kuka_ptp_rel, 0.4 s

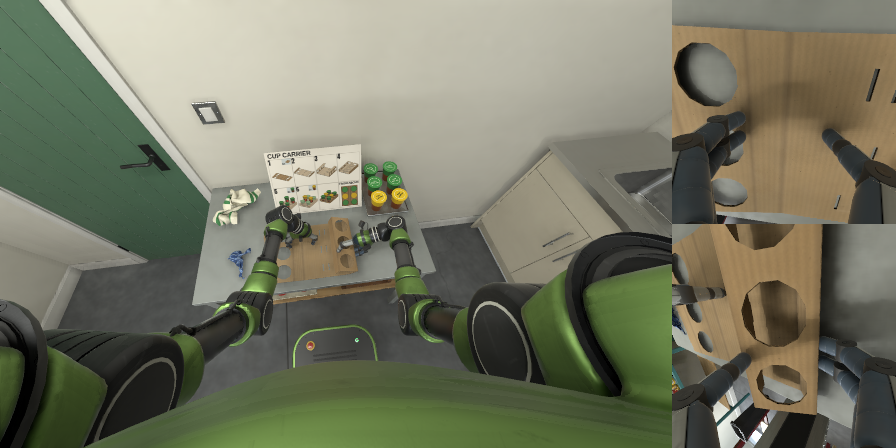R joints 8 7 69 70 -95 73, 470 -98 827, -3 53 -85, 4 -84 -53, 70, tips 0 -45 144, 12 43 145, -12 43 146. L joints -9 14 68 35 -79 92, 540 102 804, 1 10 -100, -1 -100 -10, 84, tips 0 51 145, 12 -50 147, -12 -50 147. Torso joints 727. Base. Head -6 60. Camera 97 -8 1716, 50 -5 -87, -10 -99 0

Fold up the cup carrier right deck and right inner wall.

R: PTP_REL {A1 -3.88, A2 -1.72, A3 5.66, A4 -3.46, A5 3.16, A6 4.96}
R: GRIP(70.8)
R: SET_thumb({thumb_x 0.0, thumb_y 0.6, thumb_z 0.9})
L: GRIP(86.6)
